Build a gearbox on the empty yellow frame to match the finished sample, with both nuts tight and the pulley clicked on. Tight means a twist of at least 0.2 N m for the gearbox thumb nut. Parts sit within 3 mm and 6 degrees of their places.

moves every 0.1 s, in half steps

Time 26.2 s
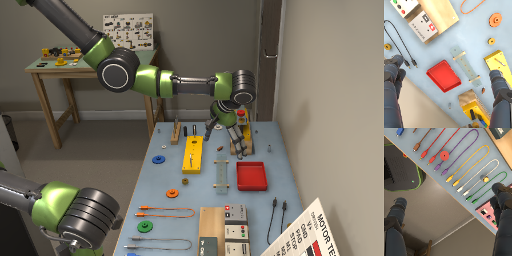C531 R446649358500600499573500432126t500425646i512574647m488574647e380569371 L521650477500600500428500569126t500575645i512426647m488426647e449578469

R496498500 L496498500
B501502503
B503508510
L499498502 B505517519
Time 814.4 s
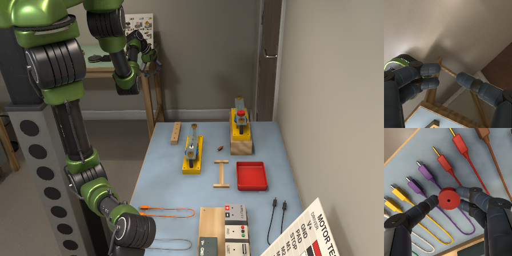C531 R454699370501600500557500582025t500478645i512520646m488520646e415660453 L435675698500600500589500546022t500520630i512481630m488481631e421649608

hold
hold
hold
R502494505500498500500
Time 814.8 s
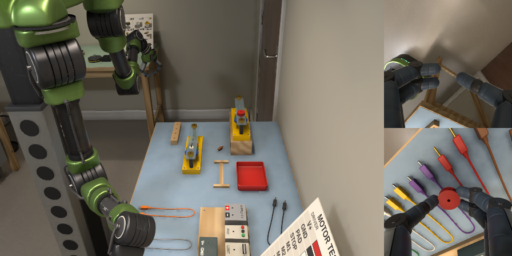C531 R454698369501600500557500582025t500478645i512520646m488520646e415660452 L435675698500600500589500546022t500520630i512481630m488481631e421649608

R505486513500496500500
R510474522500492500500
R514466528500488500500
R517464536500484500500
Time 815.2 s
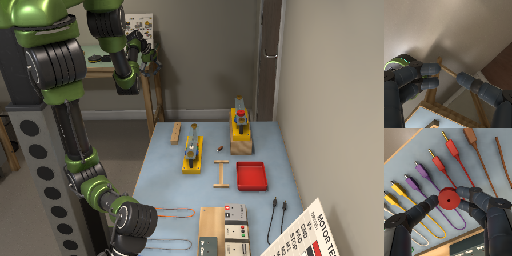C531 R456693374501600500553500585025t500478645i512520646m488520646e414660454 L435675698500600500589500546022t500520630i512481630m488481631e421649608

R520468539500482500500
R522476545500482500500
R524484548502482501500
R524488550502480501500
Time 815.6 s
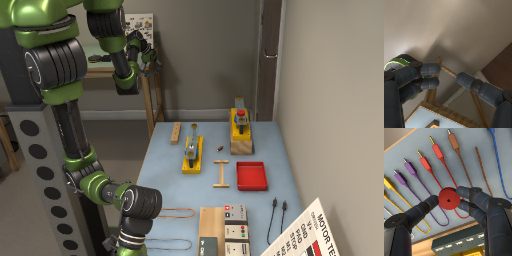C531 R460689382500600499543500590025t500478645i512520646m488520646e411660456 L435675698500600500589500546022t500520630i512481630m488481631e421649608

R524488550502478501500
R524488550500478500500
R524490550501480498500
R524490550501480498500
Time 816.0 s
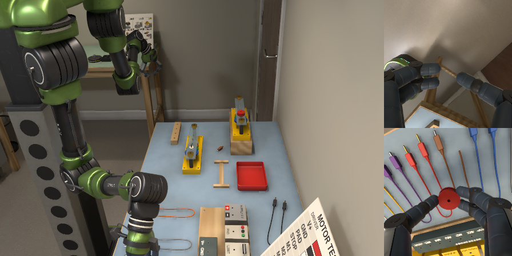C531 R465687391500600499531501595025t500478645i512520646m488520646e407660459 L435675698500600500589500546022t500520630i512481630m488481631e421649608

R524490550503480499500
R526490551502480501500
R525490553502480501500
R523490552500480500500
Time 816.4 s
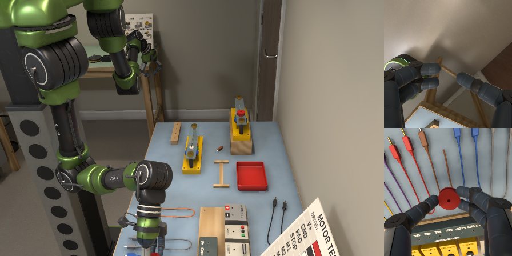C531 R469685400500600500519500598025t500478645i512520646m488520646e404659460 L435675698500600500589500546022t500520630i512481630m488481631e421649608

R520490553500478500500
R520490553500478500500
R520490553501480498500
R518492552503480499500
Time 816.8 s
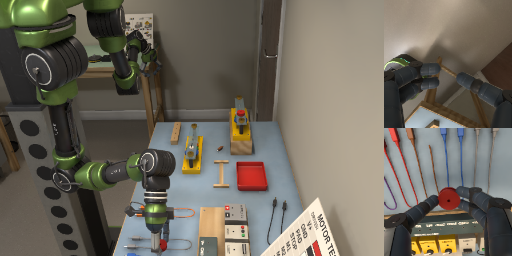C531 R473684409500600499507501600025t500478645i512520646m488520646e401659459 L435675698500600500589500546022t500520630i512481630m488481631e421649608

R518492552502480501500
R518494552502480501500
R518494552500480500500
R518494554501480498500
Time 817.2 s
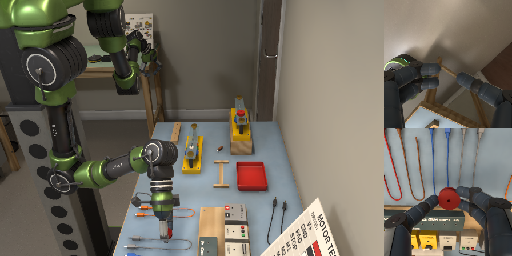C531 R476683419500600499495501600025t500478645i512520646m488520646e398659458 L435675698500600500589500546022t500520630i512481630m488481631e421649608

R518494554501478498500
R517494556502478501500
R515496555502480501500
R515496555502480501500
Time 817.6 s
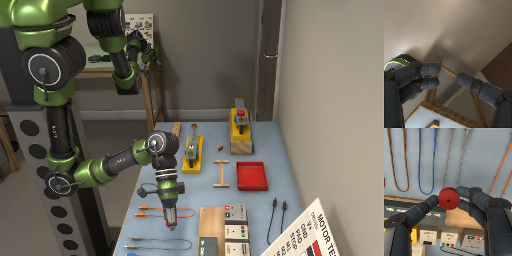C531 R479682429500600499482501598025t500478645i512520646m488520646e397658456 L435675698500600500589500546022t500520630i512481630m488481631e421649608

R513496554500480500500
R513496554500480500500
R513494554500480500500
R515494555503478499500
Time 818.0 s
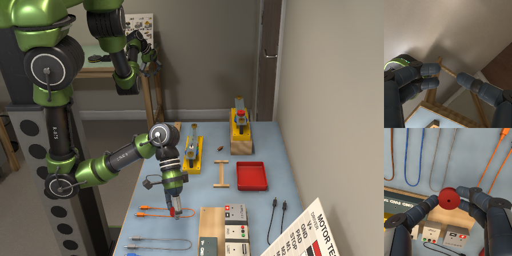C531 R482681439500600498470502595025t500478645i512520646m488520646e397659453 L435675698500600500589500546022t500520630i512481630m488481631e421649608

R517492556503478499500
R518492554502478501500
R516492553500480500500
R513494554500480500500
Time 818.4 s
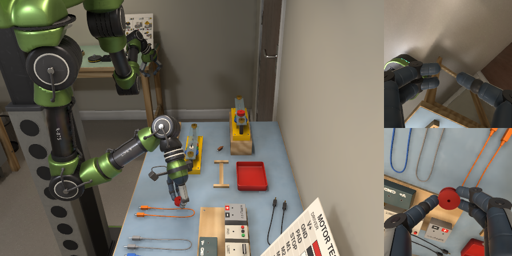C531 R485679448500600498458502591025t500478645i512520646m488520646e400659451 L435675698500600500589500546022t500520630i512481630m488481631e421649608

R510496555502480501500
R510496555502478501500
R511496553502478501500
R510494555500478500500
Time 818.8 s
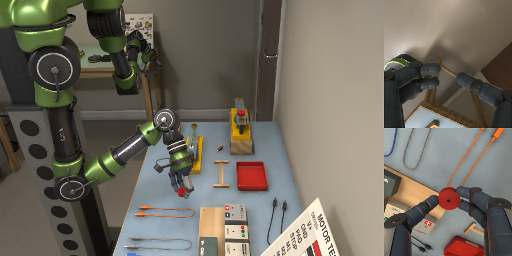C531 R487679458499600498447501584025t500478645i512520646m488520646e403659450 L435675698500600500589500546022t500520630i512481630m488481631e421649608

R510494555500480500500
R510496557501480498500
R511498558503478499500
R511498558502478501500
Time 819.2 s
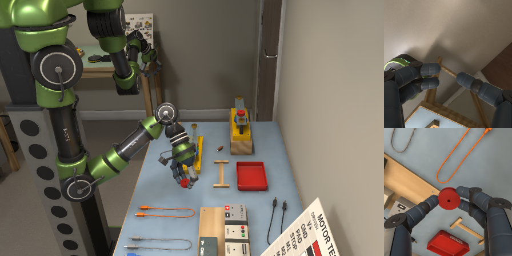C531 R489678468500600498436502577025t500478645i512520646m488520646e407660450 L435675698500600500589500546022t500520630i512481630m488481631e421649608

R510498555500478500500
R508498556500478500500
R506498555500478500500
R505496557502478501500
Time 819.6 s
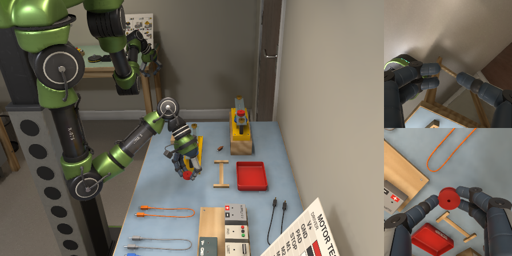C531 R491678479500600497427502568025t500478645i512520646m488520646e411660452 L435675698500600500589500546022t500520630i512481630m488481631e421649608

R505494557502478501500
R503494558500476500500
R503494558501476498500
R505496557501478498500
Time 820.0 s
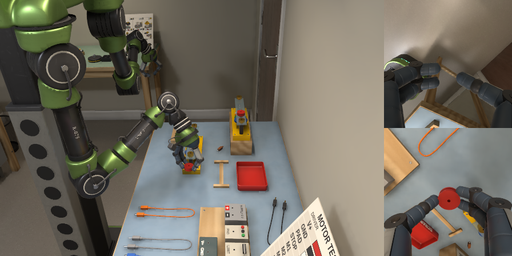C531 R492677489501600497418502557025t500478645i512520646m488520646e415660454 L435675698500600500589500546022t500520630i512481630m488481631e421649608

R505496557502478501500
R507496558502478501500
R505496557500478500500
R505496557500478500500
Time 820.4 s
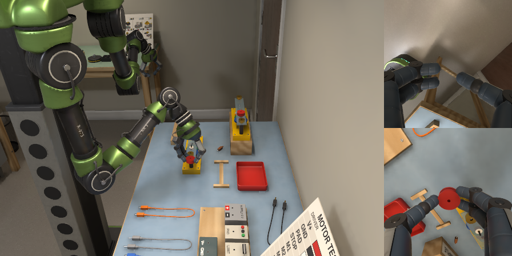C531 R493677499501600497411502545025t500478645i512520646m488520646e419660458 L435675698500600500589500546022t500520630i512481630m488481631e421649608

R503496556500478500500
R502496555503478499500
R502496555503478499500
R500498555500478500500
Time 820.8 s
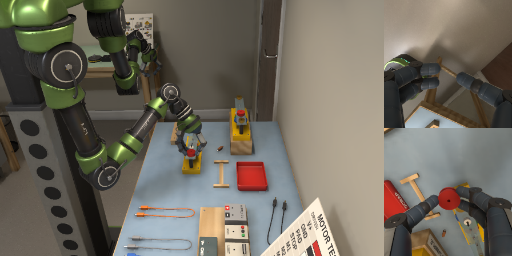C531 R494676509501600497406502533025t500478645i512520646m488520646e422659461 L435675698500600500589500546022t500520630i512481630m488481631e421649608

R502498555500480500500
R497498556500480500500
R496496557502480501500
R494498557503480499500
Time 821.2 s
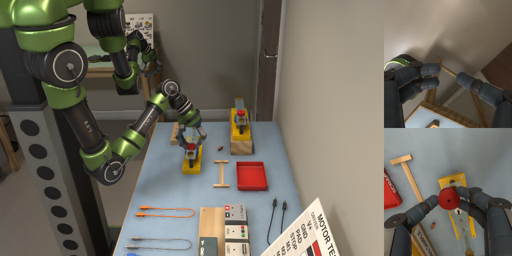C531 R494676520501600497402502521025t500478645i512520646m488520646e425659466 L435675698500600500589500546022t500520630i512481630m488481631e421649608

R494500557503482499500
R494500557500482500500
R495502555500482500500
R495510546500486500500
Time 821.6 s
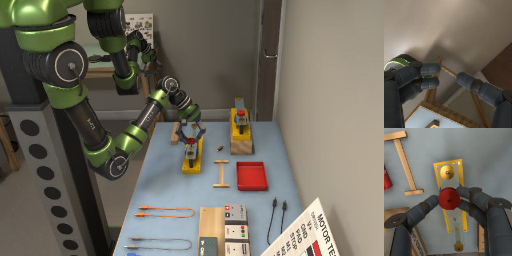C531 R493676530502600497401502510025t500478645i512520646m488520646e427658470 L435675698500600500589500546022t500520630i512481630m488481631e421649608

R495518531502490501500
R497520516
R498518504
R498512499501498498500
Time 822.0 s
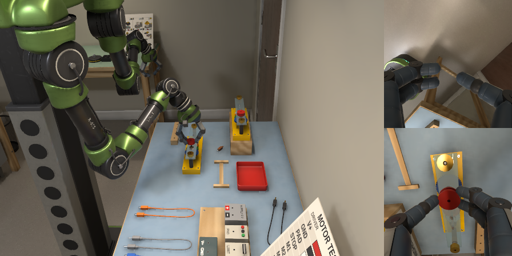C531 R493680533501600498400501507025t500478645i512520646m488520646e427657471 L435675698500600500589500546022t500520630i512481630m488481631e421649608

hold
hold
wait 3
R499498497
Rm500492498
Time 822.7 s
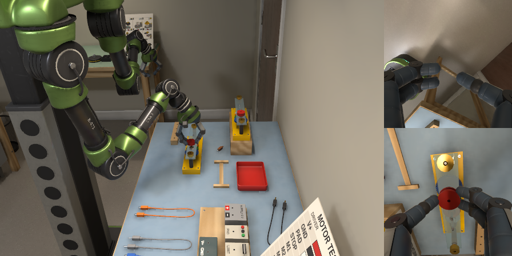C531 R493680533502600498400502507025t500478645i512520646m488520646e427658471 L435675698500600500589500546022t500520630i512481630m488481631e421649608

hold
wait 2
R499500497503500499500
R499502497503500497500
R496506498503500497500
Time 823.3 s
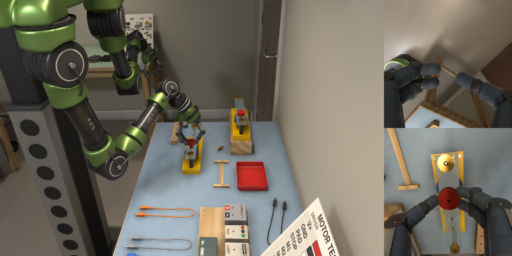C531 R493680533503600499400503507025t500478645i512520646m488520646e426658470 L435675698500600500589500546022t500520630i512481630m488481631e421649608

hold
R498502499
R500500500501500498500
hold
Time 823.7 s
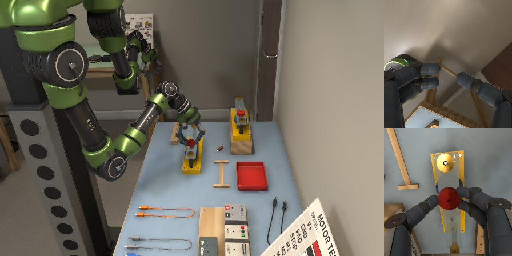C531 R493681533504600500400504507025t500478645i512520646m488520646e426658470 L435675698500600500589500546022t500520630i512481630m488481631e421649608

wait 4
R499500497
R499502497
R499504497
hold
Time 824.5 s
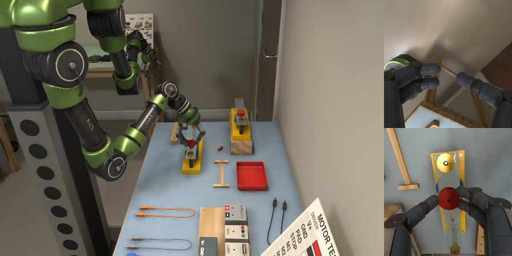C531 R493682533504600500400504507025t500478645i512520646m488520646e425658469 L435675698500600500589500546022t500520630i512481630m488481631e421649608

R498504499
R498504499
R498504499
R499504497
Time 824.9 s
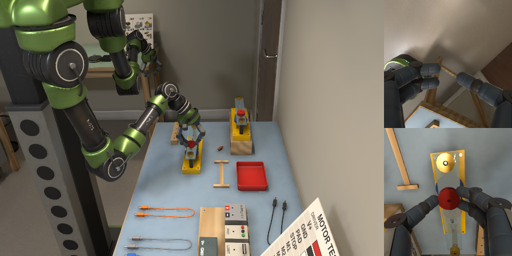C531 R493683533504600500400504507025t500478645i512520646m488520646e425658469 L435675698500600500589500546022t500520630i512481630m488481631e421649608

R497504497
R497504497
R497504497
R498504499
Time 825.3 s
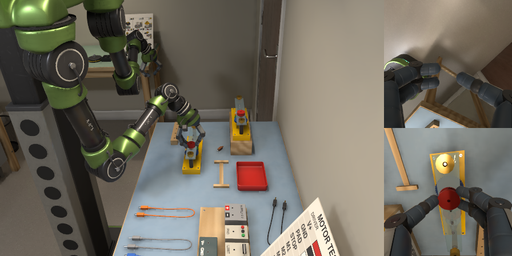C531 R493683533504600500400504507025t500478645i512520646m488520646e425658469 L435675698500600500589500546022t500520630i512481630m488481631e421649608

R498504499
R498504499
hold
hold
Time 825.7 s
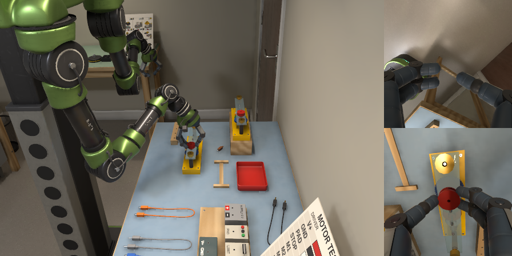C531 R493684533504600500400504507025t500478645i512520646m488520646e425658469 L435675698500600500589500546022t500520630i512481630m488481631e421649608

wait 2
Rt500514496i500489497m500487496
Rt500523491i500482494m500480492
Rt500527488i500479492m500477490
R499500497t500525488i500480492m500478490
